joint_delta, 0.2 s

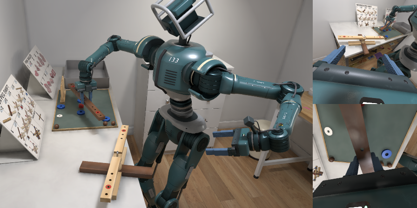R joints 58 84 -76 116 -101 76 124, 351 -391 127, 0 0 -100, -100 0 0, 36. L joints 89 136 -101 113 -24 77 -97, 209 426 302, 49 -79 -38, -85 -53 0, 110. Torso joints 462. Base. Camera 837 882 796, -55 -71 -44, -81 58 10

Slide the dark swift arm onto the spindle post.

R531469489575487542545465 L500500501500500501501500 B500500500
